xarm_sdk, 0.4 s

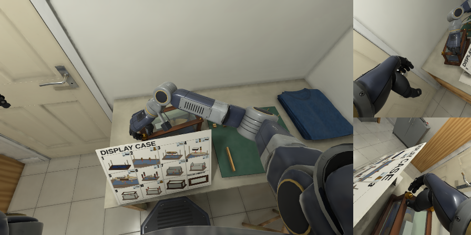R 424 82 982, 0 -1 -100, -16 99 -1, 25, tips 15 27 124, 24 66 125, 7 67 125, -10 40 66, -21 39 59. L 377 412 1259, 18 -11 -98, -85 49 -21, 66, tips 15 -6 125, 21 -87 125, 4 -87 125, -12 -88 122, -27 -89 109. Base. Head -9 56. Camera 103 -9 1576, 54 -8 -83, -15 -99 0
right.set_servo_cartesian([423.6, 81.9, 981.9, -179.3, 0.2, -170.9])
right.set_gripper_position(219)
right.move_thumb(15.0, 27.0, 124.4)
right.move_index(23.6, 66.4, 125.3)
right.move_middle(6.6, 67.2, 125.3)
right.move_ring(-9.7, 40.3, 65.6)
right.move_little(-21.4, 39.4, 59.1)
left.set_servo_cartesian([377.4, 412.2, 1259.1, -167.9, -0.1, -120.0])
left.set_gripper_position(583)
left.move_thumb(15.2, -6.4, 124.8)
left.move_index(21.5, -87.2, 125.4)
left.move_middle(4.1, -87.4, 125.4)
left.move_ring(-12.4, -87.7, 121.6)
left.move_little(-27.1, -88.7, 109.3)
base.move(0.0, 0.0, 0.0)
head.move(-8.5, 56.5)

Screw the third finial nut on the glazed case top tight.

right.set_servo_cartesian([424.2, 83.1, 981.5, -179.8, 0.2, -159.6])
right.set_gripper_position(101)
right.move_thumb(15.1, 33.5, 124.4)
right.move_index(23.6, 60.4, 125.3)
right.move_middle(6.6, 60.6, 125.3)
right.move_ring(-9.7, 40.4, 66.4)
right.move_little(-20.9, 39.6, 59.6)
left.set_servo_cartesian([377.3, 412.8, 1258.9, -168.0, -0.1, -120.0])
left.move_index(21.5, -87.0, 125.4)
left.move_middle(4.1, -87.7, 125.3)
left.move_ring(-12.1, -88.1, 121.6)
left.move_little(-27.5, -89.7, 109.0)
